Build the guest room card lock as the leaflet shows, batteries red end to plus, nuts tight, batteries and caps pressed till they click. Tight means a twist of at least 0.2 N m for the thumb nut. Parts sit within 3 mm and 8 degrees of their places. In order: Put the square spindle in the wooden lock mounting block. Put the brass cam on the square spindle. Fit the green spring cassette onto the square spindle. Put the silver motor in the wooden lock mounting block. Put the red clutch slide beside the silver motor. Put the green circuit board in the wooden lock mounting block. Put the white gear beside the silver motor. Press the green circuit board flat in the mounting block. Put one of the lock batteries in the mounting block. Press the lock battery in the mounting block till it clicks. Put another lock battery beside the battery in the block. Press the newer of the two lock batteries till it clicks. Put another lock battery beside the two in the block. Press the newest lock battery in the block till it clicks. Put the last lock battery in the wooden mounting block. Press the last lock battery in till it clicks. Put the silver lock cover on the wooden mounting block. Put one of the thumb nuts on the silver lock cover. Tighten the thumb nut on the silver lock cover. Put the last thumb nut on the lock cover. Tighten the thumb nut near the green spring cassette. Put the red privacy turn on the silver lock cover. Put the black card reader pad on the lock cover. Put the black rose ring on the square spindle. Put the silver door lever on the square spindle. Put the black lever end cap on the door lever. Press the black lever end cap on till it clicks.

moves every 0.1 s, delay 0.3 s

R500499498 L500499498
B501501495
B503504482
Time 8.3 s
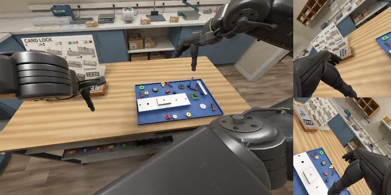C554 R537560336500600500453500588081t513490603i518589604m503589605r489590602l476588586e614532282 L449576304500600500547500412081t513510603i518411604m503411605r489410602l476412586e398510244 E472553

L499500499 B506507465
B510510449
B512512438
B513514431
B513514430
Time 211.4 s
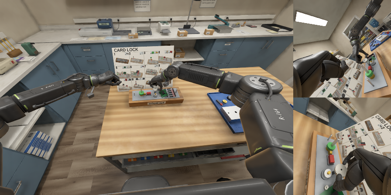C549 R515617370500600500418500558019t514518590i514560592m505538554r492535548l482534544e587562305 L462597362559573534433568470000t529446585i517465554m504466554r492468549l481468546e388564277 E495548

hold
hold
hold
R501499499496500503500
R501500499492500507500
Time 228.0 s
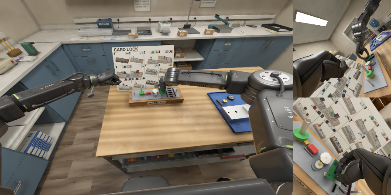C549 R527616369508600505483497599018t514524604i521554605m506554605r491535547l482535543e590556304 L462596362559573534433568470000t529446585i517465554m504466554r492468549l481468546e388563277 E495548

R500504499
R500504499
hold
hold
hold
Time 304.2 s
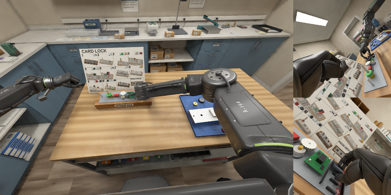C549 R488623368495596527490472596019t512523604i520556605m505554605r491536547l482535543e561561314 L409597358559573534433568470000t529446585i517465554m504466554r492468549l481468546e382564268 E495548

R501494500496501500500m500501500r500499503l500498505
R502495500492501499500r500498506l500499504
R502494501489501498500
R501495501488501498500r500501503l501500501
R501495502488502498500r500500502l500500501
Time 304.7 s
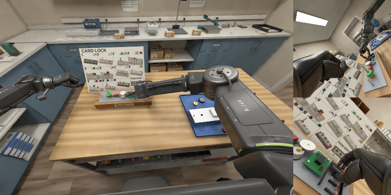C549 R488621368496597525490474596019t512523604i520556606m505555605r491535550l482533546e561558314 L409597358559573534433568470000t529446585i517465554m504466554r492468549l481468546e382563268 E495548

R500495502489502498500l500500501
R501495501492501499500l500500501
Rr500500501l500500501
hold
Rl501500501
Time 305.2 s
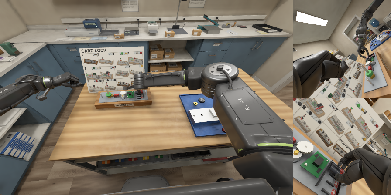C549 R488619369499600510492490599019t512523604i520556606m505555605r491534554l482533548e559556314 L409597358559573534433568470000t529446585i517465554m504466554r492468549l481468546e382564268 E495548

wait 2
R501500499t500505500i500494500m500496500l500500501
hold
Rt500505500i500494500m500495500
Rt500505500i500493500m500495500
Rt500504500i500494500m500495500
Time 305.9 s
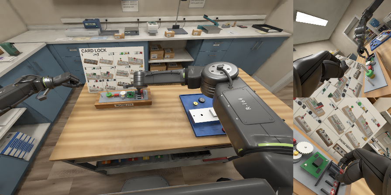C549 R488619369499600507492493599018t512524605i520554606m505554605r491534555l482533550e559555314 L409597358559573534433568470000t529446585i517465554m504466554r492468549l481468546e382564268 E495548

Rt500505500i499493499m500495500
Rt500505500m500495500
Rt500505500m500495500
Rt500503499i500498500m500499500
R501499498t501508497i499496499m500497498r500500498l500500498
